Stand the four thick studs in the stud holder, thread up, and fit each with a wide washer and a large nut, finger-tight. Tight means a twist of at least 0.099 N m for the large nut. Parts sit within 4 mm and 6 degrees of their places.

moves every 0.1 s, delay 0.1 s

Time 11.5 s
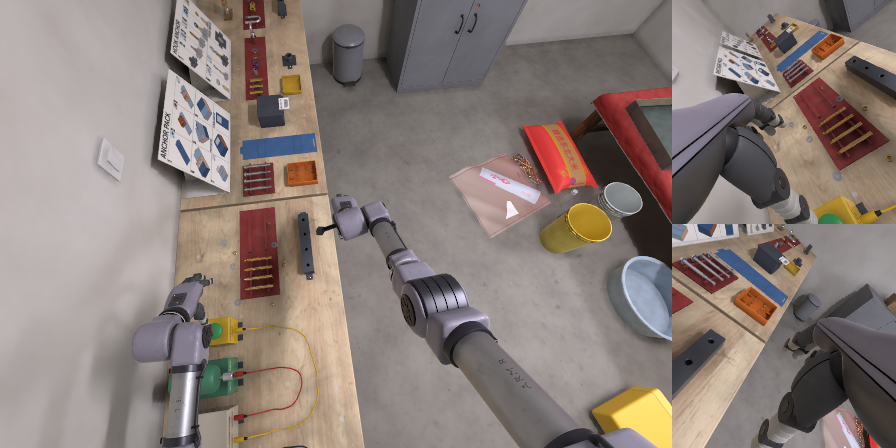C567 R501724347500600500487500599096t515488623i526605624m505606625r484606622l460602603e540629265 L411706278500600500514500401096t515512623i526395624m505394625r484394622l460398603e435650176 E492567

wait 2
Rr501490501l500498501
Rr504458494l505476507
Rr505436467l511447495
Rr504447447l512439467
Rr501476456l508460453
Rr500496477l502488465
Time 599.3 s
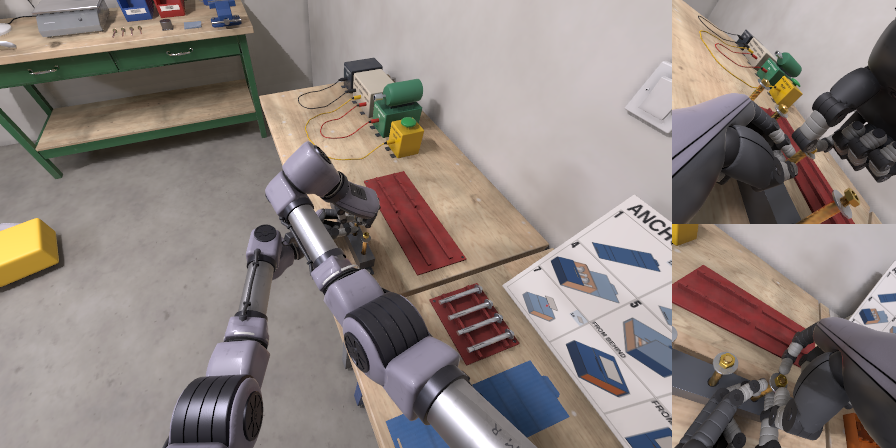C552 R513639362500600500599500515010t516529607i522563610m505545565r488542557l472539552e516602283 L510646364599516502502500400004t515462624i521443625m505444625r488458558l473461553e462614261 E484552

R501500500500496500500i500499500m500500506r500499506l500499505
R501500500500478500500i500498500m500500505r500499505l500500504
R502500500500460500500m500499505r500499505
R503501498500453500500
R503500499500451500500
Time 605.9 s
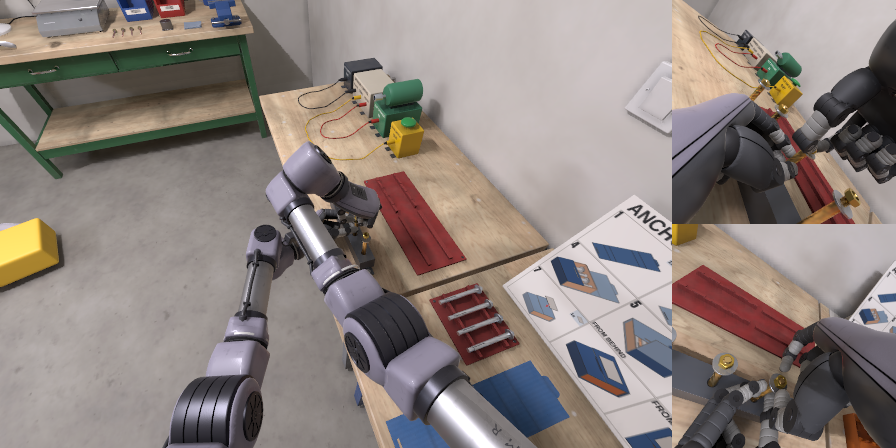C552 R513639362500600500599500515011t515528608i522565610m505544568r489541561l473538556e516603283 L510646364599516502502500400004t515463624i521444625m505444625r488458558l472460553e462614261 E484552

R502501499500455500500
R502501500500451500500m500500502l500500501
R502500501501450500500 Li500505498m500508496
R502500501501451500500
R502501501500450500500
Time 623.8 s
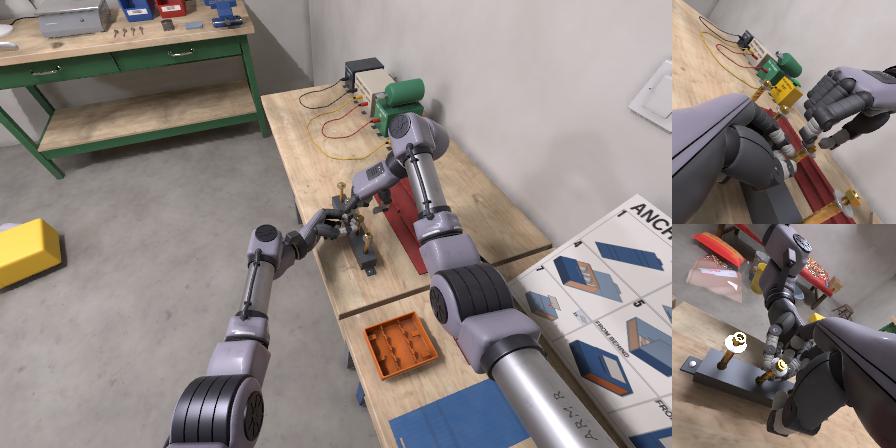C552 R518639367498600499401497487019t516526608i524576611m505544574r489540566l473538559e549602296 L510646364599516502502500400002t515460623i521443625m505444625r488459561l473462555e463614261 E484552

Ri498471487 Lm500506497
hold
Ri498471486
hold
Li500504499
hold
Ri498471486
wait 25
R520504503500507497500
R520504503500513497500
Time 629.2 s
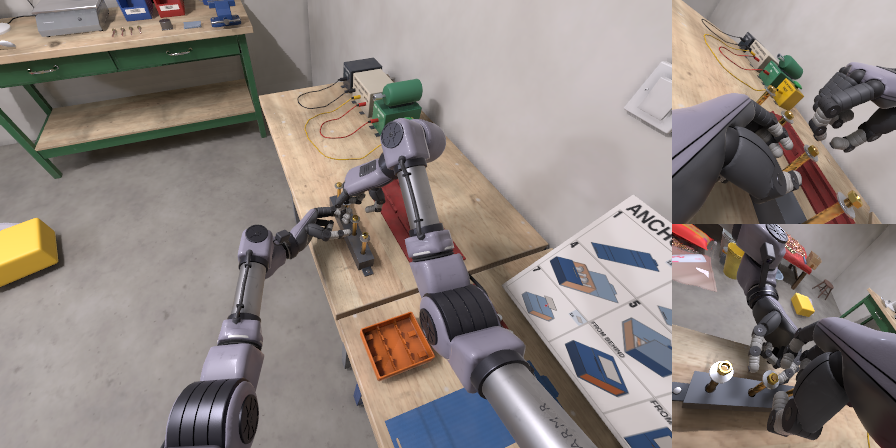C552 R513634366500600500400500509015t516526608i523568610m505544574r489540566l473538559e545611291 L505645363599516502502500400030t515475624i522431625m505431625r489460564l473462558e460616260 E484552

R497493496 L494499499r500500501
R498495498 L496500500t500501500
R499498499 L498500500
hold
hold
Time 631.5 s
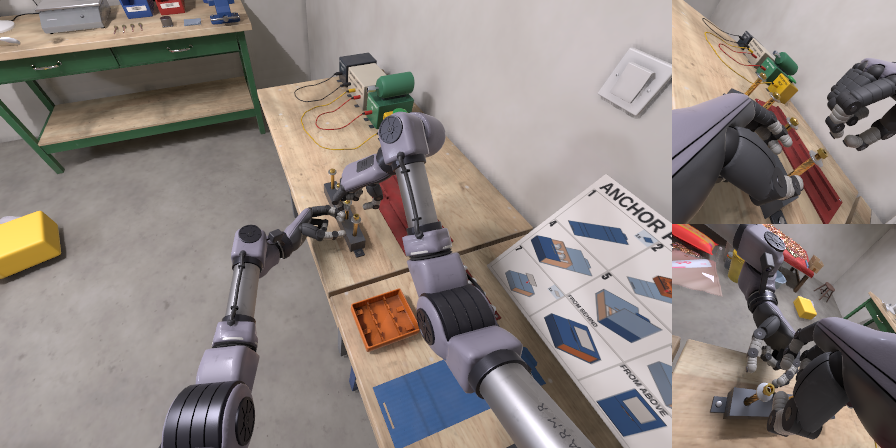C552 R512629367500600500400500509015t516526608i523567610m505544574r489540566l473538559e544609293 L502642366599516502502500400036t515478625i523428625m505427625r489460566l473462560e459616261 E484552

hold
hold
hold
hold
R500502499500503500500t500499500i500499500 L502501499t500498500m500501500
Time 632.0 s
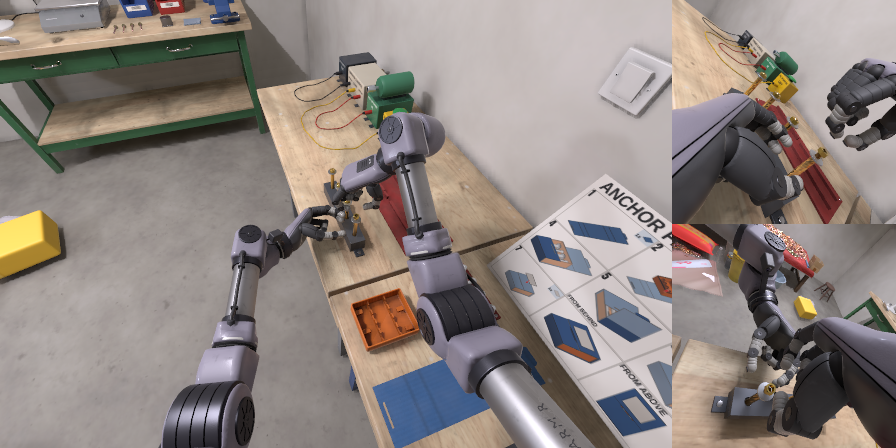C552 R512629366500600500400500509015t516526608i523567610m505544574r489540566l473538559e544609293 L502643365599516502502500400036t515478625i523428625m505427625r489460566l473462560e459616261 E484552

R500503500500506500500t500499500i500498499 L504501500t500495500i500504500m500504500
R500506500500507500500t501504499i500495498m500500499r500500499l500500499 L507501500m500505500
R500507501500507500500t500500501i500499500m500500501r500500501l500500501 L508501500i500504500
R500509500500507500500t500504499i500497499m500500499r500500499l500500499 L509501500t500495499l500500499
R500508500500507500500t499499501i500502501m500500501r500500501l500500501 L510501500t500500499l500501500
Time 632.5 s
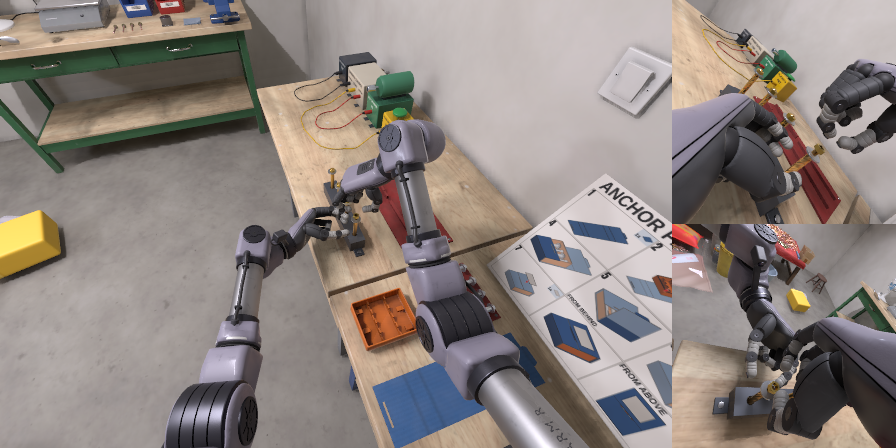C552 R512631366500600500402500518011t516527608i522564609m505544573r489540565l473538559e544612291 L505643365599516502502500400027t515474625i522431625m505432625r489460566l473462560e460615261 E484552

R500509500500507500500 L510501500t500501500i500501500
R500509500500507500500t500499501 L508501501
R499507500500507500500 L506501501
R499505500500507500500 L504501500
R500502500501507500500 L503501500
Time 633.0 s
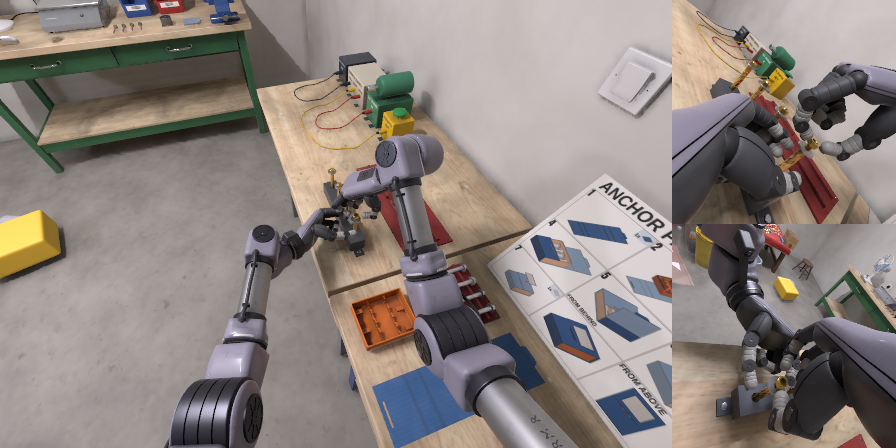C552 R512636366500600500405500531013t515527609i523566609m505544574r489540566l473538560e544617288 L509644365599516502502500400027t515474624i522433625m505432625r489460566l473463560e462613262 E484552

R500502500500507500500 L502501500
R500501500500504500500
R500500500
hold
hold
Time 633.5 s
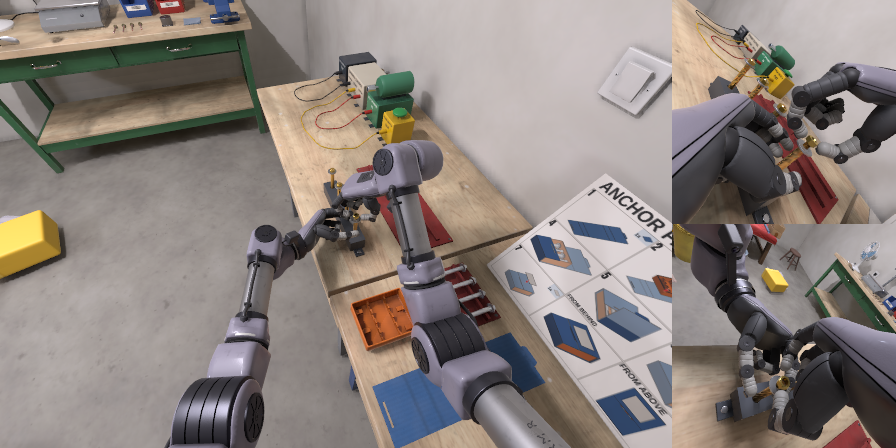C552 R512637366500600500408500540013t515527609i523566609m505544574r489540566l473538560e543619286 L510644365599516502502500400027t515474624i522433625m505432625r489460566l473463560e462613262 E484552

Lt500496500i500503500m500503500
Lt500495500i500504500m500505500
Lt500495500i500504500m500505500
L501500500t500495500i500504500m500505500
Lt500496500i500504500m500505500
L500500500t500496500i500504500m500505500
Lt500495500i500505500m500505500
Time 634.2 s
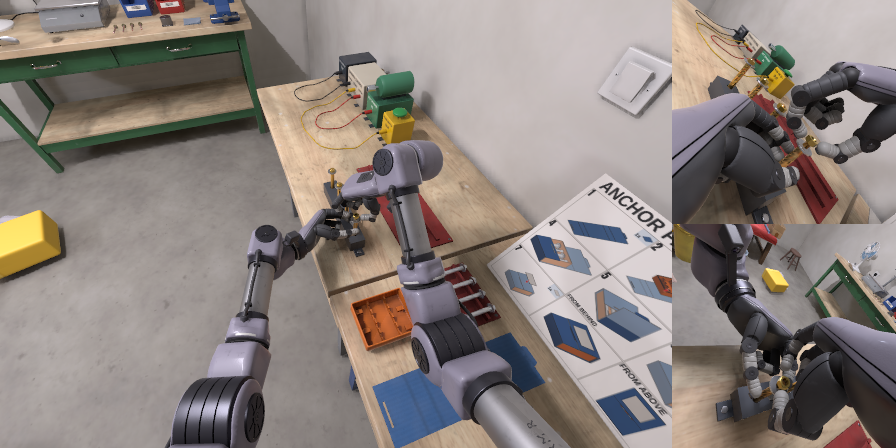C552 R512637366500600500408500540013t515527609i523566609m505544574r489540566l473538560e543619286 L511644365599516502502500400014t515467624i522438625m505439625r489460566l473463560e462613262 E484552

Lt500495500i500505500m500505500
Lt500499500i500505500m500500499
Lt500498499i500502500m500502499
Lt501491497i500503499m500505498r500500499l500499499
Lt502484495i500506498m500509497r500500497l500500498
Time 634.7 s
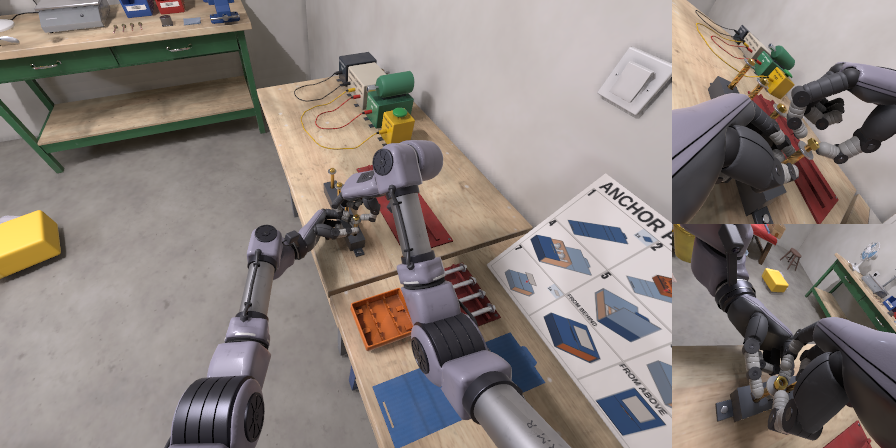C552 R512637366500600500408500540013t515527609i523566609m505544574r489540566l473538560e543619286 L510644365599516502502500400008t515465625i521443626m505442625r489460566l473463560e462613262 E484552

Lt502479492i499509496m500510495l500500497
Lm500510495r500500497
Lt502481493m500511495r500500497l500500497
Li499509496
Lr500500497l500500498
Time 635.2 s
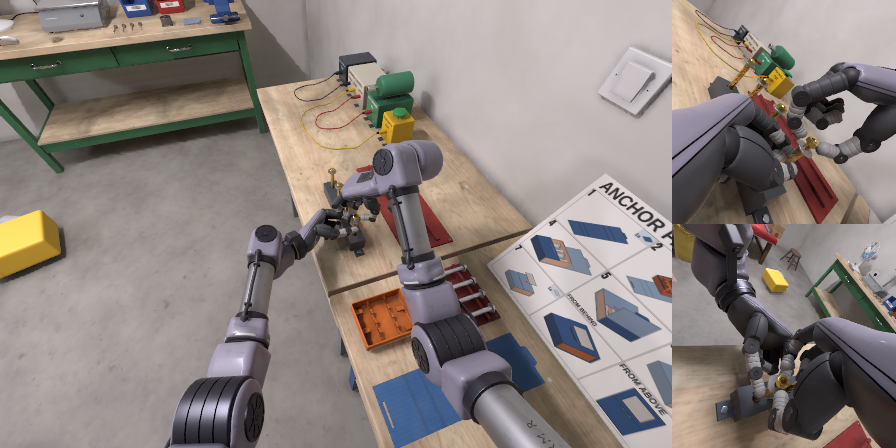C552 R512637366500600500408500540013t515527609i523566609m505544574r489540566l473538560e543619286 L510644365599516502502500400005t515463624i521443625m505443626r489460562l473463556e462613262 E484552

Lr500499497l500500498
hold
Lr500499497l500499498
hold
hold
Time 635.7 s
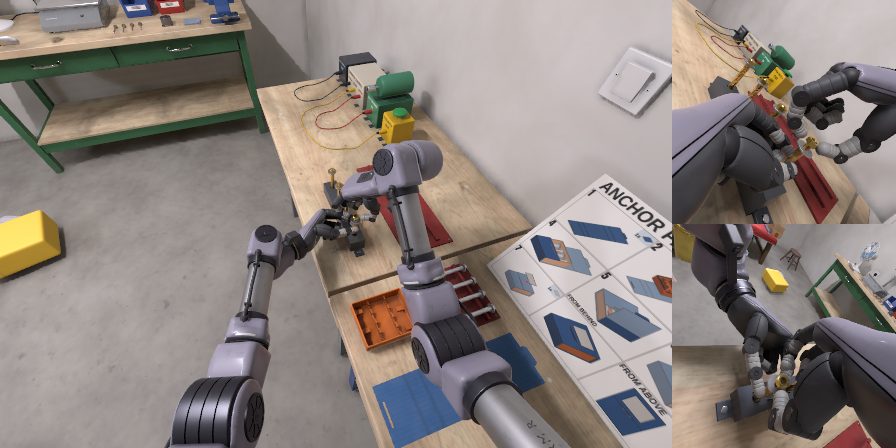C552 R512637366500600500408500540013t515527609i523566609m505544574r489540566l473538560e543619286 L510644365599516502502500400005t514463624i521444625m505443626r488459558l473462553e462613262 E484552

Lt503481493r500499499l500499499
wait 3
Lr500499500l500499499
hold
hold
Rt500505499i500497500
Rt500506499i500495500
Rt500505500
Ri500495500
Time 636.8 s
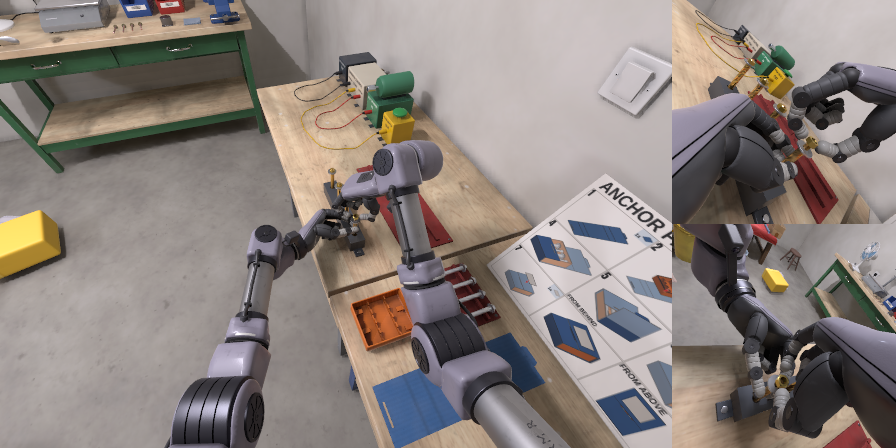C552 R512637366500600500408500540008t515530608i522563610m505544574r489540566l473538560e543619286 L510644365599516502502500400005t515463624i521443625m505443626r488457556l472460551e462613262 E484552

Ri500495500
Rt500501500i500495500
Rt500503500i500495500
Rt500501499i500499499r500500499
Rt501504497i500496497m500500498r500500498l500500498
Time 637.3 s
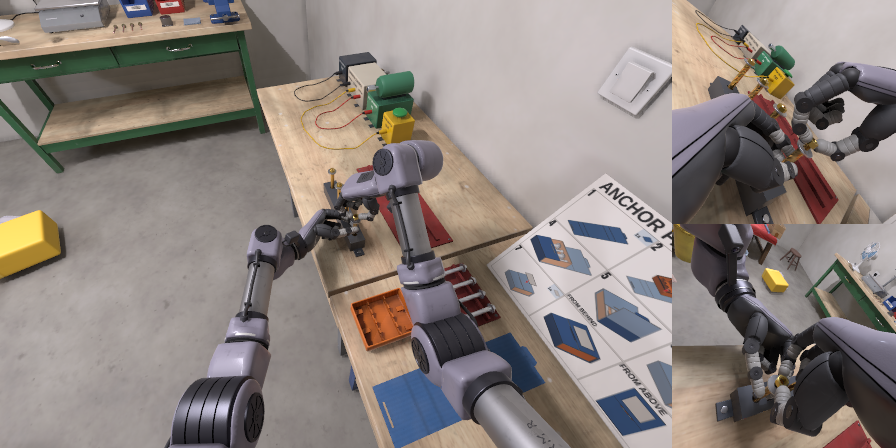C552 R512637366500600500408499540003t515533609i522557610m505544574r489540566l473538560e543619286 L510644365599516502502500400005t515463624i521443625m505443626r488457556l472460551e462613262 E484552

Rt501507496i499494495m500500497r500500497
R500500500500511500500r500500497l500500497
R501500500500531500500t501508497i499492496m500500497r500500497
R501501498500544500500m500500497r500500497l500500498
R501501497500549500500i499493497m500500497r500500497l500500498
R501500498500549499500m500500497r500500497l500500498
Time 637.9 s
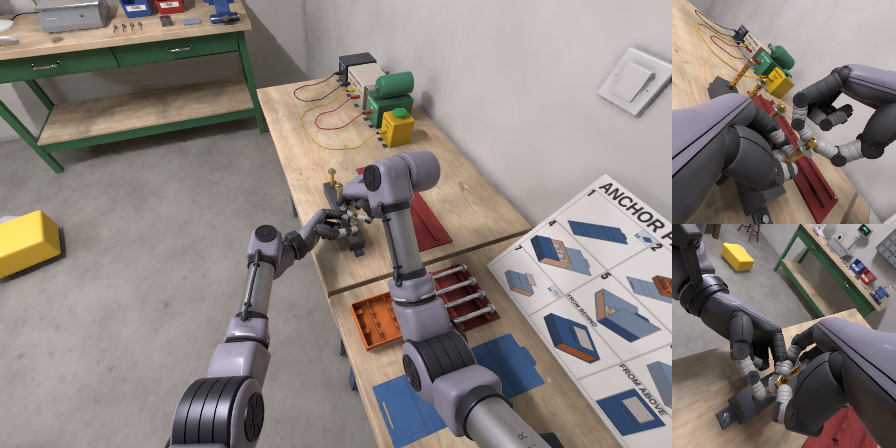C552 R512637366499600500430500572001t514534608i522556608m505544570r489540562l473538557e538625280 L510644365599516502502500400005t515463624i521443625m505443626r488457556l472460551e462613262 E484552

R502500498500549499500m500500497r500501497l500500498
R501500498500549499500
R500500498500549499500m500500497r500501498l500501498
R500500498500549499500
R499500497500549499500
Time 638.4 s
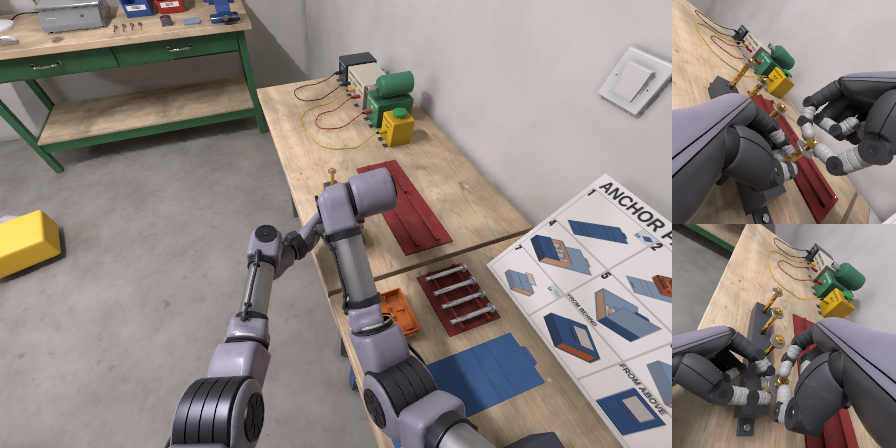C552 R513637365499600500515500599001t514534608i522556609m505544566r488541558l473538554e522626271 L510644365599516502502500400005t515463624i521444625m505443626r488457556l472460551e462613263 E484552

R499499498500548499500t503507497m500501498r500501499l500501498
R499499498500549499500
R499500498499550499500
R498500499499548499500
R499499499500537499500
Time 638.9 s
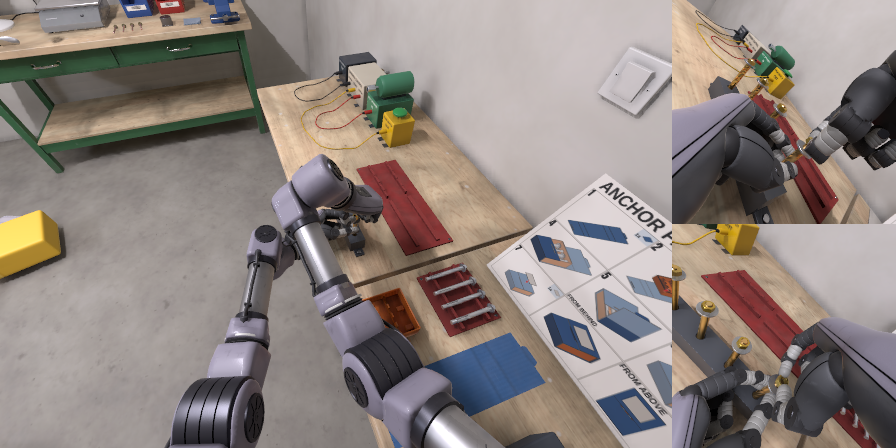C552 R512637364499600500588501547001t515534608i522556609m505545563r488542556l472540551e516612278 L510644365599516502502500400005t515463624i521444625m505443626r488457556l472460551e462613262 E484552

R500499498500518499500
hold
hold
hold
Rt501504499i500496498
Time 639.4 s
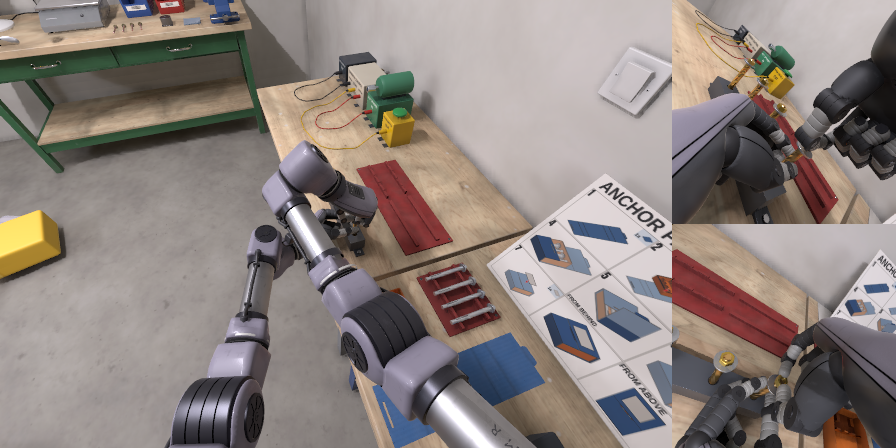C552 R512637364501600500599499515001t515534608i522556609m505545563r488542556l472540551e515600285 L510644365599516502502500400005t515463624i521444625m505443626r488457556l472460551e462613262 E484552

Rt499500500i500499500
Rt500499500i500501500
hold
Rt501499499i500501499
Rt500499500i500501500
Rt500495501i500505500m500500501
Rt500494500i501509500m500499505r500498504l500499504
Ri501507500m500498507r500499505
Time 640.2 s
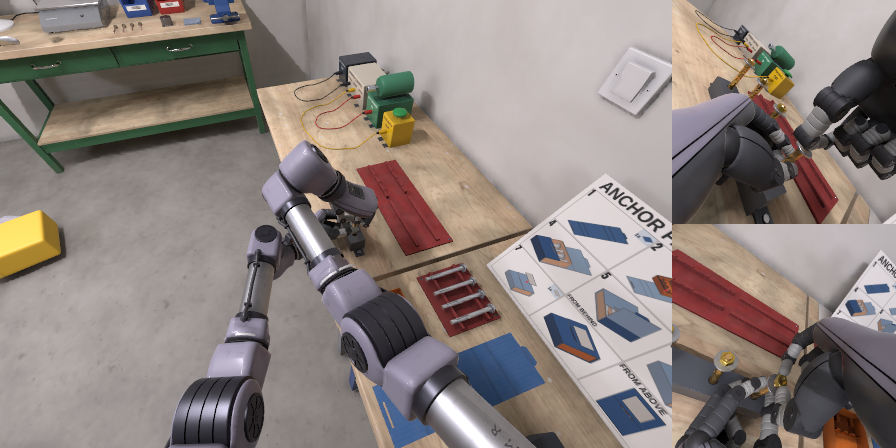C552 R512637364501600500599499515006t515531608i522559610m505545563r488542556l472540551e515600285 L510644365599516502502500400005t515463624i521444625m505443626r488457556l472460551e462613262 E484552

Rt500498500m500498508r500499505l500499505
Ri500500501m500500506r500499506l500499505
Ri500499500
R500500501500489501500m500501502
R500501502500469501500l500500501
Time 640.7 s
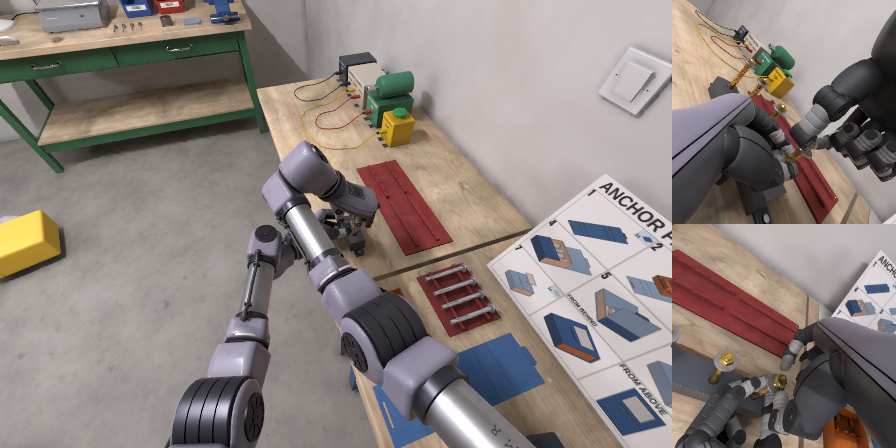C552 R512637364501600500599499515013t515527609i523566610m505543573r489540564l473538558e515600285 L510644365599516502502500400005t515463624i521444625m505443626r488457556l472460551e462613262 E484552

R501502500500454500500m500500501r500500501
R501501499500449499500
R502500501501447500500
R502500502501447500500
R502501502501446500500
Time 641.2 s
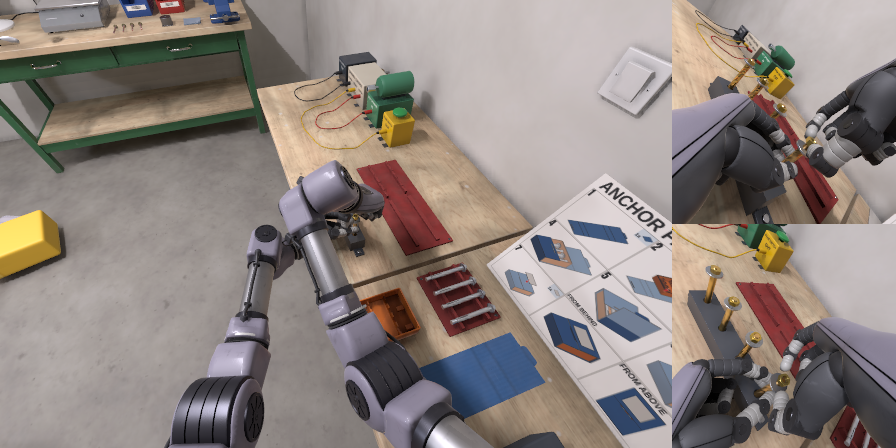C552 R512637365500600500558501582013t515527609i523565610m505544574r489540566l473538559e517620272 L510644366599516502502500400005t515463624i521444625m505443626r488457556l472460551e462613263 E484552

R501501502500447500500
R501500502500448500500
R499500502500447500500
R499500502500446501500
R499500502499447501500
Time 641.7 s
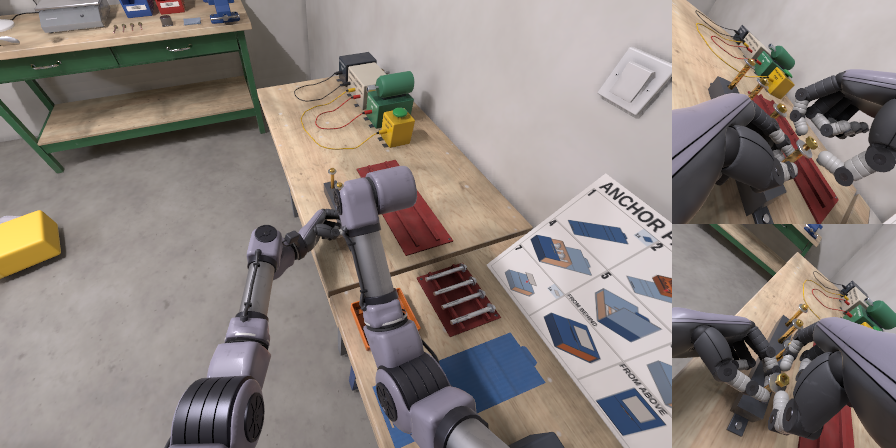C552 R512637366501600501462500593013t515527609i523565610m505544574r489540566l473538559e531627274 L510644365599516502502500400005t515463624i521444625m505443626r488457556l472460551e462613262 E484552

R499500501499446501500
R499500501499447501500
R499500501499450501500
R499499501499454501500
R499499500499459500500
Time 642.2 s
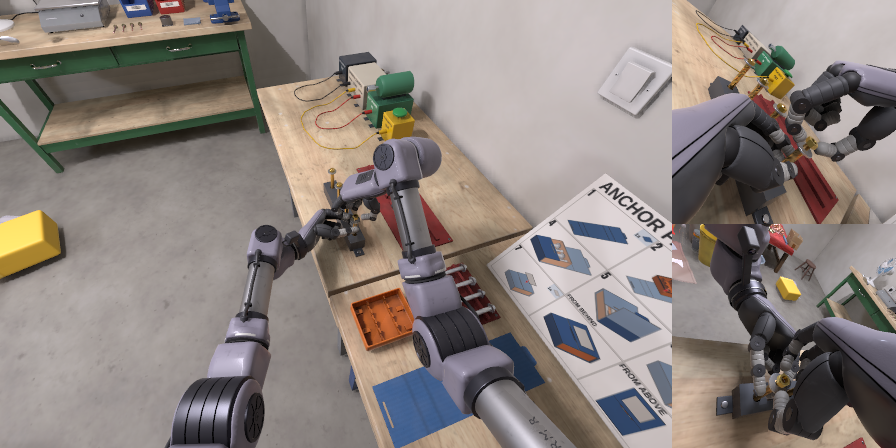C552 R511637366500600501402500519013t515527609i523565610m505544574r489540566l473538559e544615289 L510644366599516502502500400005t515463624i521444625m505443626r488457556l472460551e462613262 E484552

R499499499499473500500
R499499499499489501500
hold
hold
Rt501501500i500499500
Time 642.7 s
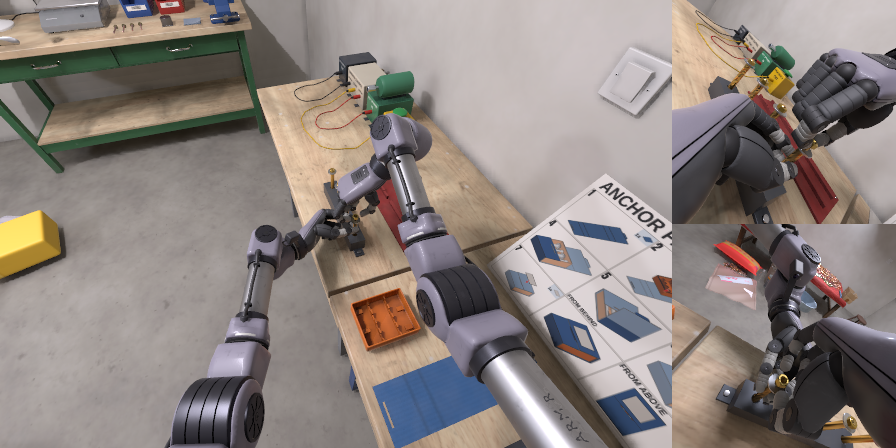C552 R511637366499600500402499478013t515527609i523565610m505544574r489540566l473538559e543600297 L511644365599516502502500400005t515463624i521444625m505443626r488457556l472460551e462613262 E484552

Rt501505500i500496500
Ri499495500
Rt500504500i500495500
Rt500502500i500495500
Rt500502500i500495500
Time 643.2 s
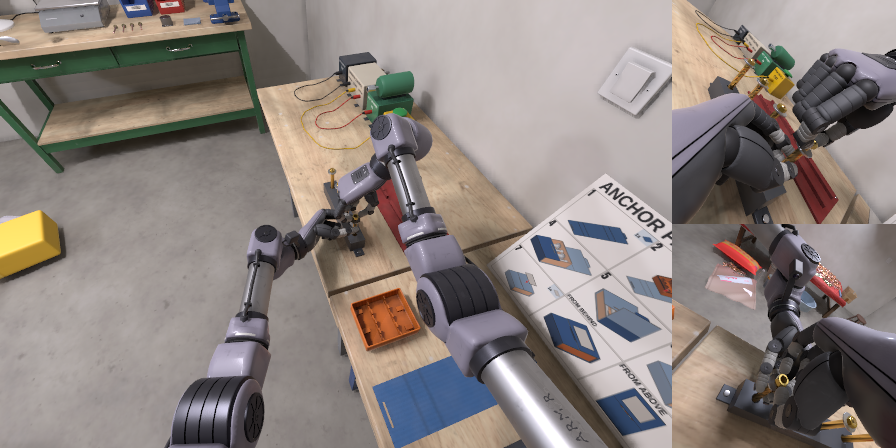C552 R511637366499600500402499478006t516531609i522561610m505544574r489540566l473538559e543600297 L510644365599516502502500400005t515463624i521444625m505443626r488457556l472460551e462613262 E484552

Rt500502500i500495500
Rt500503500i500500499
Rt500501498i500498498 Li499509497m500512494
Rt501504497i500495497m500500498r500500498l500500498
R501500500500501500500t501507496i499491496m500500497r500500497
